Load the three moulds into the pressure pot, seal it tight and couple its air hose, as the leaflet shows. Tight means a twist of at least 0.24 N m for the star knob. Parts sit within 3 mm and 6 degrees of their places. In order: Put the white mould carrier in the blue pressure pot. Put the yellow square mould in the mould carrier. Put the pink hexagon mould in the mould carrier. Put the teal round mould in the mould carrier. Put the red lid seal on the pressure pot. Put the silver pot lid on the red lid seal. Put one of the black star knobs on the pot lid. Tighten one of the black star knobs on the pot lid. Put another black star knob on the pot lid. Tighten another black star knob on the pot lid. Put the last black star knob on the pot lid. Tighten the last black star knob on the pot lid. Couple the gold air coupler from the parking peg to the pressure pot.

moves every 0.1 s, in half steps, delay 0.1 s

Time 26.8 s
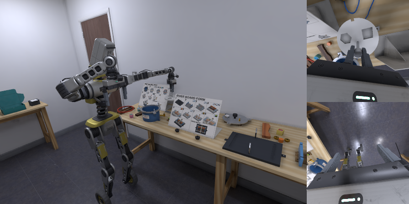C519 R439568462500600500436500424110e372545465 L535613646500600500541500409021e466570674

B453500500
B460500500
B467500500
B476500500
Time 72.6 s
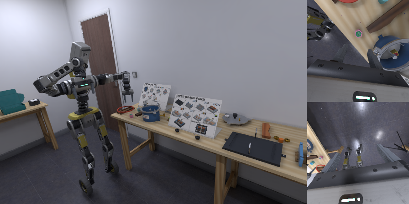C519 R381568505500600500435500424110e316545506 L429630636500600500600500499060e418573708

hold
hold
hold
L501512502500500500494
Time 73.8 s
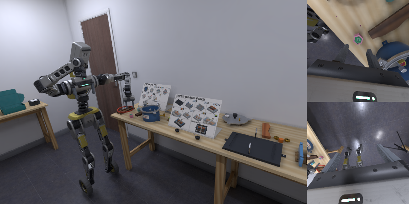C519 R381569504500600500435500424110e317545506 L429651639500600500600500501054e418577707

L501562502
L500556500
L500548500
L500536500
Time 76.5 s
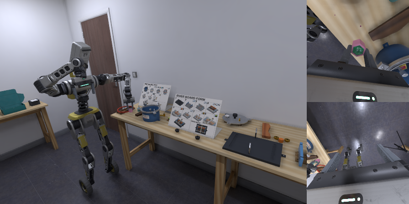C519 R381569504500600500435500424110e317545506 L430648639500600500600500506037e418575708

L516438500500492500500
L524448502500488500500
L538458499500480500500
L551466497500474500500
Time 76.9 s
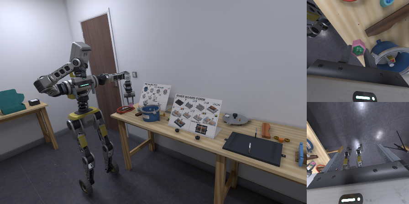C519 R381569504500600500435500424110e317545506 L434635639500600500599500513037e417572709

L559472494500472500500
L562476495502470499500
L562480495502470499500
L563484494500470500500
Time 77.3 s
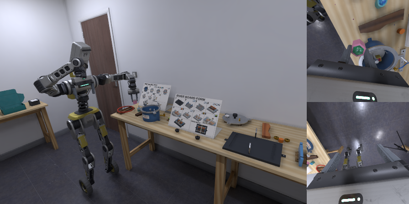C519 R381569504500600500435500424110e317545506 L445629638500600500595500532037e420574706

L566492495500470500500
L566500495500470500500e520508470
L568508494501470497500
L568514494501470497500
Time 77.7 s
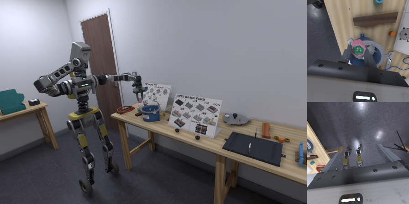C519 R381568504500600500435500424110e316545506 L461627637499600500583501555037e425578698

L563524494500470500500
L559528494499472498500
L548538496501478497500
L535548497501486497500
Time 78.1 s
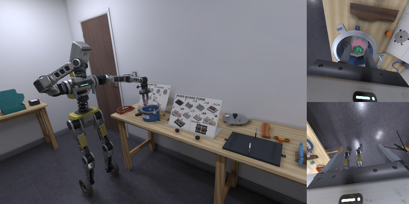C519 R381569504500600500435500424110e316545506 L475633636500600500569500572037e429582691

L520558498
L509566500500498500500
L500572500
L498572501
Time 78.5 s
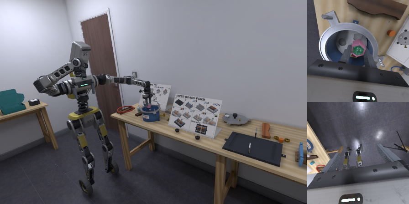C519 R381569504500600500435500424110e316545506 L478646636499600501566500575037e429587688

L500566500
L500558500
L500544500
L500530500
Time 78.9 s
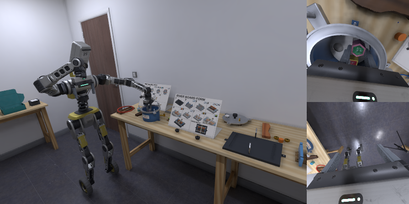C519 R381569504500600500435500424110e316545506 L478660636499600501566500575037e429591686

L500514500
hold
hold
hold
hold
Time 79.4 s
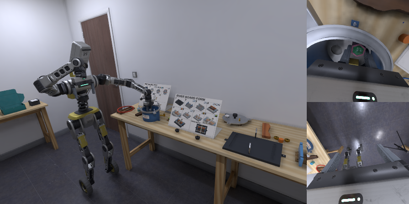C519 R381569504500600500435500424110e316545506 L478663636500600501566500575037e429592685

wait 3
L502500499
L502502499
L501506497
L500508500500502500500
L500510500
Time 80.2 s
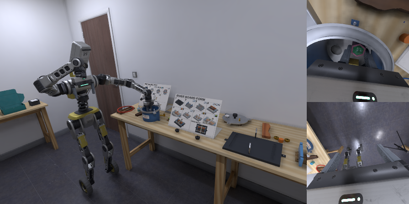C519 R381569504500600500435500424110e316545506 L479664635500600501567500575037e429592685

L500508500
L499508498
L500510500
L500512500
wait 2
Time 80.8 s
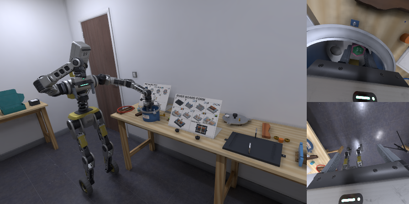C519 R381568504500600500435500424110e316545506 L478665635500600501567500575037e429593684

L500506500
L500502500
L500500500
L500498500
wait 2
L501498502
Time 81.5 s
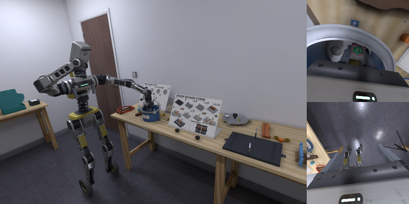C519 R381569504500600500435500424110e316545506 L478665635500600501567500574037e429592685

hold
L501500502
L500502500
L500504500
L500504500
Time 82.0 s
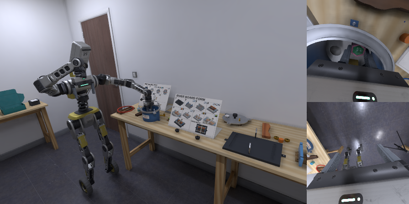C519 R381568504500600500435500424110e316545506 L479664636500600501567500575037e429592685

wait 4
L498504501
hold
L497502499
hold
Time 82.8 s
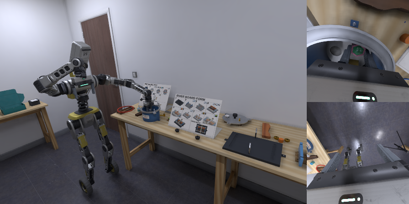C519 R381569504500600500435500424110e316545506 L478665636500600501567500575037e429592685

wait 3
L499500498
hold
L500502500
L500504500
hold
L502502499
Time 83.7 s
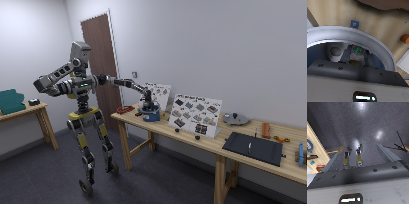C519 R381569504500600500435500424110e316545506 L478666636500600501567500575037e429593685

L502504499
hold
L500502500
hold
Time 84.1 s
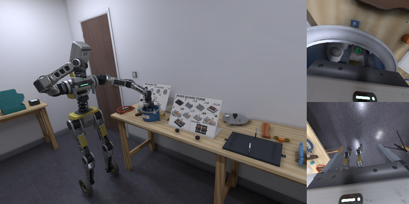C519 R381569504500600500435500424110e316545506 L478666635500600501567500575037e429593684

hold
hold
L500500500500500500515
L500500500500500500507
hold
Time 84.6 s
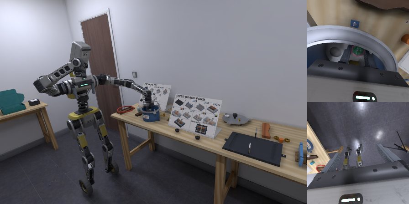C519 R381569504500600500435500424110e316545506 L478666635500600501567500575044e429593684

hold
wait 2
L500484500
L500464500
L501440502
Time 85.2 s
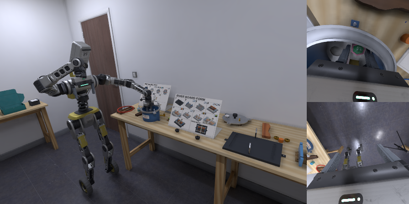C519 R381569504500600500435500424110e316545506 L478664635500600501567500575044e429593685

L503422501
L503414498
L499418498500500500518
L494428506500498500500
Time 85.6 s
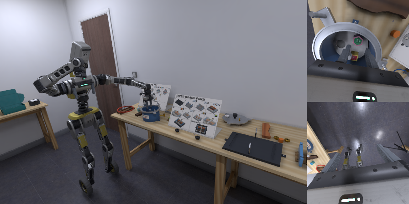C519 R381569504500600500435500424110e316545506 L479645635500600500567500575046e429586688

L488440511500494500500
L484460520500482500500
L480476530500472500500
L475490537501466502500
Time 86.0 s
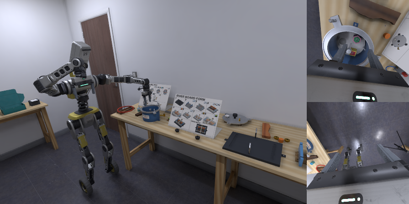C519 R381569504500600500435500424110e316545506 L475635640501600500557499582062e427581694

L472498541499464503500
L471500542498464501500
L471500542500466500500
L471500542500466500500
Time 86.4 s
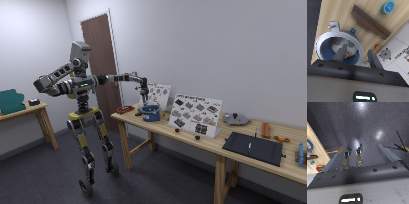C519 R381569504500600500435500424110e316545506 L469635649500600500533500594062e422576703

L472502543500466500500
L472502543501466502500
L471500542501464502500
L470500540500464500500
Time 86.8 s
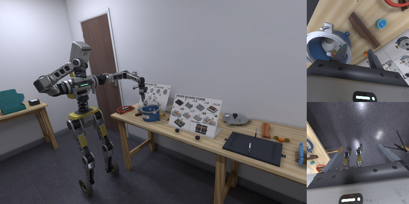C519 R381569504500600500435500424110e316545506 L462635658500600500506500600062e415569711

L471500542500466500500e467472530
L472500543498466501500
L472500543498466501500
L472498543500466500500
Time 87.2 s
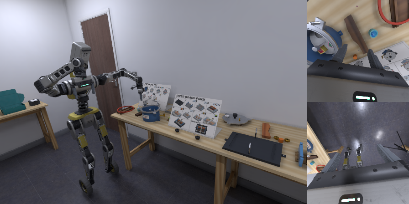C519 R381568504500600500435500424110e317545506 L456635668500600500480500598062e407562718

L472500543501464502500
L472502543501464502500
L473504542500466500500
L477512536500470500500e471482514
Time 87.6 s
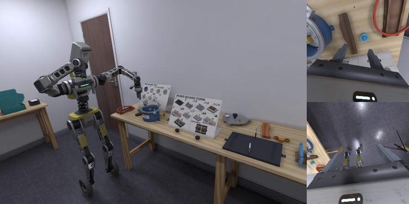C519 R381569504500600500435500424110e317545506 L450635677500600500455500589062e399555721

L481526527500472500500
L489546518500484500500
L492562511
L497566504
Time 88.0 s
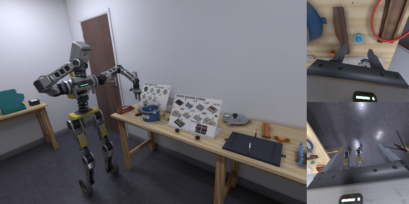C519 R381569504500600500435500424110e316545506 L447645681500600500444500583062e398555722

L500562500
L500548500
L501534502
L500516500
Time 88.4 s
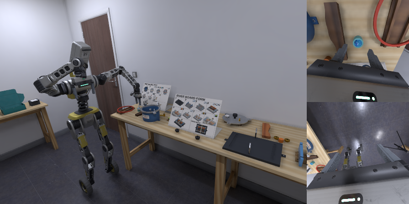C519 R381569504500600500435500424110e316545506 L447655682499600500444500583062e402558720

hold
hold
hold
L500510500500500500493
L502520499
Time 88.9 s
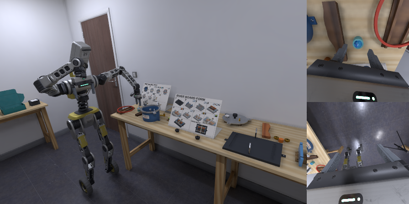C519 R381569504500600500435500424110e316545506 L447656682500600500444500583062e403558720

L500532500
L498540501
L499540503
L501536502
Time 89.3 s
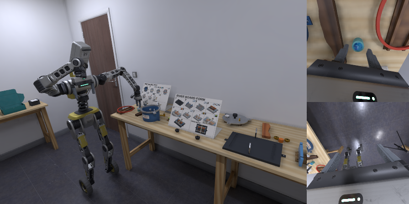C519 R381569504500600500435500424110e316545506 L447664682499600500444500583055e406562718

L500528500
L500518500
hold
L500502500
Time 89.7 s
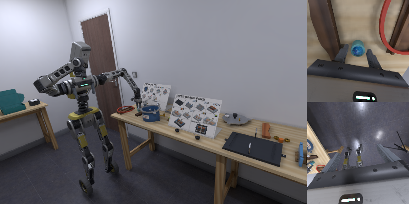C519 R381569504500600500435500424110e316545506 L447669682500600500444500583055e408564717

hold
hold
L500500500500500500460
L500500500500500500460
L500500500500500500460
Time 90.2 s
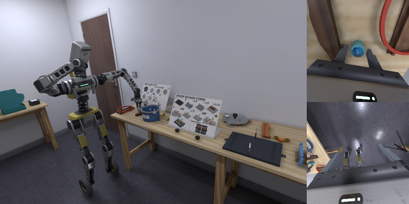C519 R381569504500600500435500424110e316545506 L447669682500600500444500583054e408564717

L500500500500500500490
L500500500500500500490
L500500500500500500490
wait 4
L500486500500498500500
L500468500
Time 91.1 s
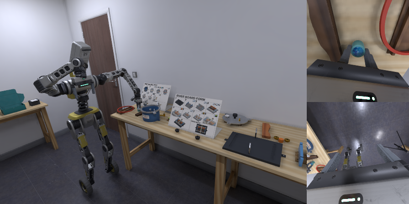C519 R381569504500600500435500424110e316545506 L447668682500600500443500582039e408564717

L500446500500496500500
L501432497500494500500
L500426496500494500500e468476516
L499424494500494500500
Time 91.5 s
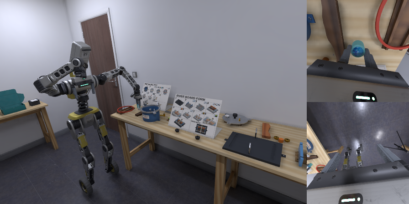C519 R381569504500600500435500424110e316545506 L447656681500600500441500581039e404559719

L502426495500494500500
L503430494501494502500
L506438485499494503500
L510448474498490501500
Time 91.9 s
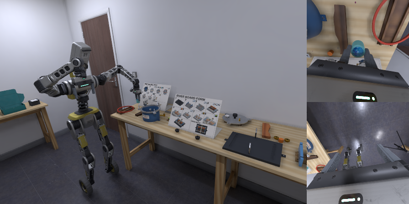C519 R381568504500600500435500424110e317545506 L447639679499600500437500577039e397554722

L516460459500486500500
L522472446500482500500
L528478436500480500500
L529482433500480500500
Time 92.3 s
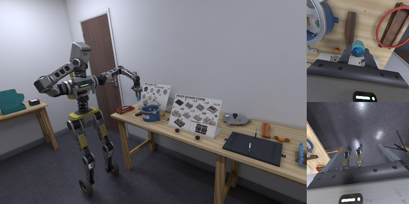C519 R381569504500600500435500424110e317545506 L451632670499600500429500570039e401557720

L528482431500480500500
L525480431500480500500
L526480432500480500500
L526484432499480498500
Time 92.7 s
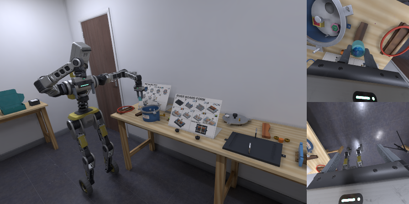C519 R381569504500600500435500424110e317545506 L458628653499600500418499557039e415570711

L526492432499480498500e546538447
L526500432500478500500
L526506432500478500500
L529512433500478500500
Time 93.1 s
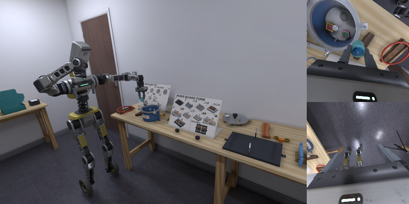C519 R381568504500600500435500424110e316545506 L463627640499600500410499544039e422577702

L529516433500478500500e534526435
L529518433502478499500
L529520438501478497500
L525526442499480498500
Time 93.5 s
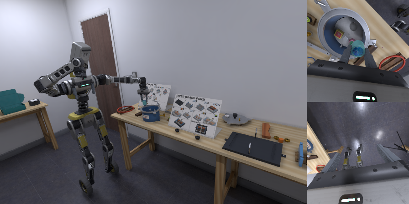C519 R381569504500600500435500424110e317545506 L469630626499600500404499528039e430583687

L520536454499486498500
L514548467499492498500
L506562483500496500500
L503570494
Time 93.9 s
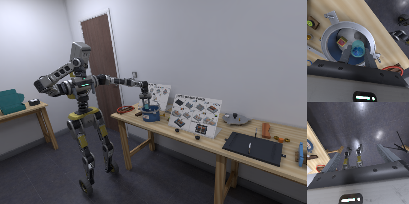C519 R381569504500600500435500424110e317545506 L473641617500600500402499519039e433589676

L501574497
L499572498
L497566499
L498556501
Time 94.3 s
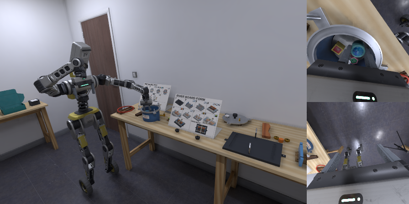C519 R381569504500600500435500424110e317545506 L473655616499600500402499519039e432594674

L499542503
L500528500
L500514500
hold
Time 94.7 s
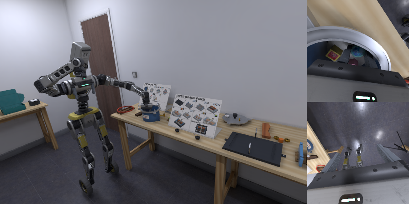C519 R381569504500600500435500424110e317545506 L473664616499600500402499519039e431597673

hold
L501500502
hold
L501502502
L501504502
L500504500
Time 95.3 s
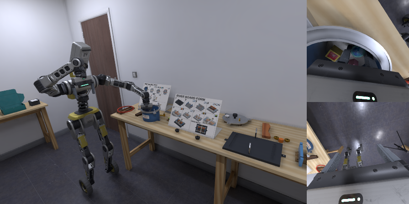C519 R381569504500600500435500424110e317545506 L473664617500600500402500519039e431598673

L500504500
L500504500
hold
hold
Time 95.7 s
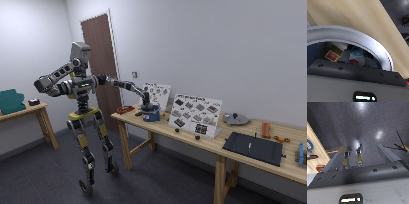C519 R381569504500600500435500424110e317545506 L473665617500600500402500519039e431598673

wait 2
L500502500
L500504500
L500506500
L501506502
L501504502
hold
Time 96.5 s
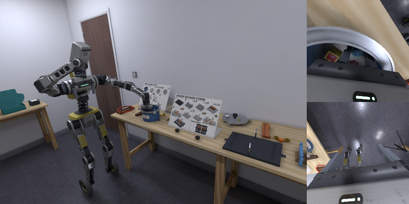C519 R381569504500600500435500424110e317545506 L473666617500600500402500519039e430598673

hold
hold
L500500500500500500515
L500500500500500500507
hold
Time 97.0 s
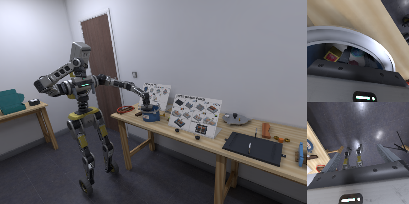C519 R381569504500600500435500424110e317545506 L473666617500600500402500519049e430598673

hold
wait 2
L500486500
L499472498
L499454498
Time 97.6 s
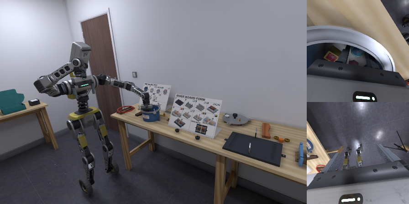C519 R381569504500600500435500424110e317545506 L473664617500600500402500519046e431597673

L499440498
L500432500
L500434500
L500434504500506500500
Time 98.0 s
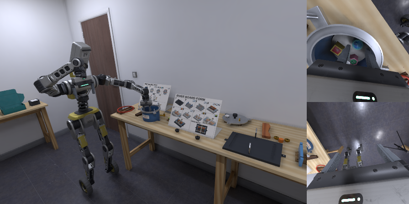C519 R381569504500600500435500424110e317545506 L473653616500600500402500519046e432594675

L500436509500512500500
L499444514500518500500
L499454514500520500500
L501466513500516500500
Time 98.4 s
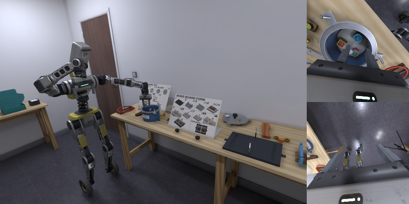C519 R381569504500600500435500424110e317545506 L473638619500600500404500529046e432588679

L500476509501510502500
L501486506
L501496502500502500500
hold
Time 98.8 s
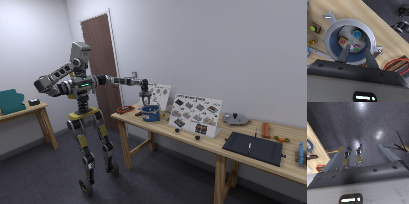C519 R381569504500600500435500424110e317545506 L473634621500600500406500535046e433586679

hold
L496498509500506500489
L489498522500514500500
L481498536500524500500
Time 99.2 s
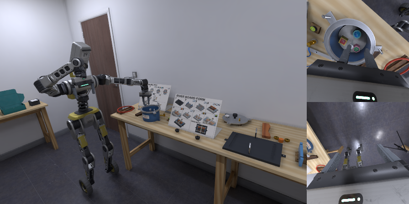C519 R381569504500600500435500424110e317545506 L473634622500600500408500539035e432586682

L476496548500532500500
L477496552500534500500
L476496550500534500500
L475498549501536502500
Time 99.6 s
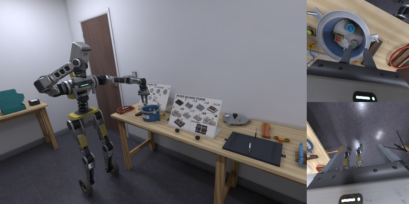C519 R381569504500600500435500424110e317545506 L468633632500600500419500559035e427582694

L472502548499536503500
L470504549498534501500
L471504551500534500500
L471504551500536500500
